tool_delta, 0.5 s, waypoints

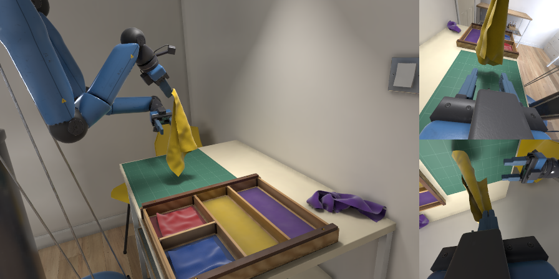R -157 142 1027, 33 81 49, -52 -28 81, 2. L -196 317 1164, 40 36 -84, -90 0 -43, 50. Base. Camera 1286, -2 31 95, 100 7 0

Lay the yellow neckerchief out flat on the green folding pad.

R500500500500500500499 L521494525523511492490 B500500500
